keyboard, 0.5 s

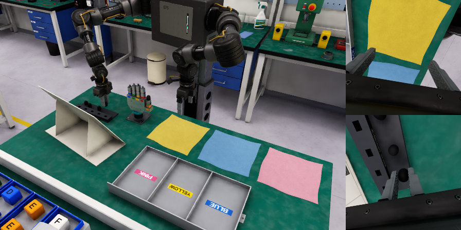R -386 861 1290, 0 100 0, 47 0 88, 21. L 71 742 1088, 0 100 0, 47 0 88, 110. Base. Camera 924, 1 59 81, 100 -1 0

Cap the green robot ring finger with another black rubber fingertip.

R> r94 x7
